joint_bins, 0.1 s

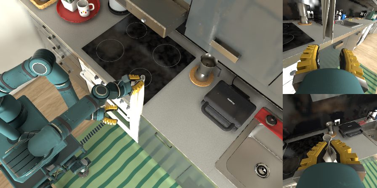R joints -42 -10 -43 117 72 -20 87, 559 -350 1283, 92 -20 -34, -21 -98 0, 0. L joints -39 64 8 117 4 -69 153, 458 -287 964, 70 -70 -14, -71 -70 -7, 52. Torso joints 98. Camera 170 -710 2226, 34 30 -89, 71 -71 3

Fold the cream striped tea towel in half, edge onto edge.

128 128 128 128 128 128 128 0 128 128 128 128 128 128 128 147 128
